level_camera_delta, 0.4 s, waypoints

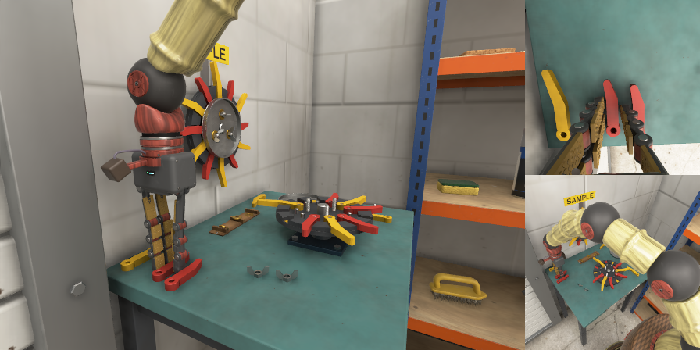R -155 235 438, 0 100 0, 88 0 -48, 23. Base. Camera 260, 0 21 98, 100 0 0

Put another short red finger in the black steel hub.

R500500500500500500488 B500500500
